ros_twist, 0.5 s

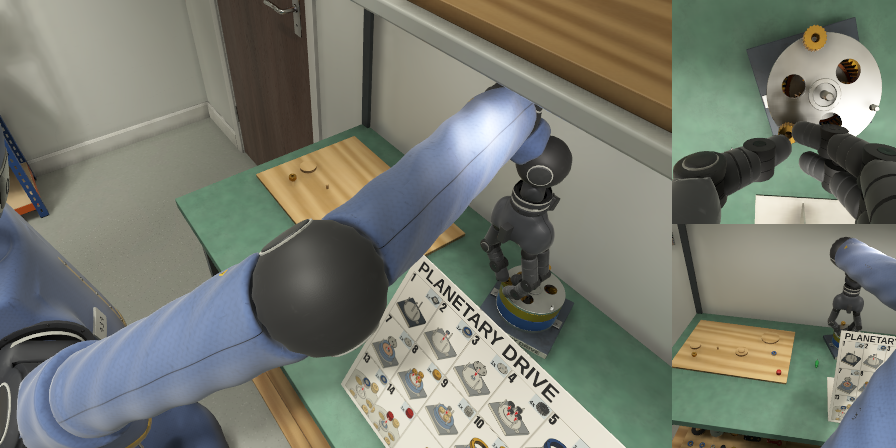R 839 -386 118, 0 0 -100, 7 -100 0, 3, tips 0 -5 174, 15 16 175, -15 25 178. Base. Camera 293 -747 844, 34 62 -71, 87 -49 -2

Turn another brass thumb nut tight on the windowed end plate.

twist: {linear: {x: 0.011, y: 0.010, z: 0.000}, angular: {x: 0.01, y: -0.01, z: -1.85}}
gripper: {position: 0.000}
thumb: {thumb_x: 0.000, thumb_y: 0.000, thumb_z: 0.000}
index: {index_x: 0.000, index_y: 0.000, index_z: 0.000}
middle: {middle_x: 0.000, middle_y: 0.000, middle_z: 0.000}
cmd_vel: {linear: {x: 0.000, y: 0.000}, angular: {z: 0.000}}
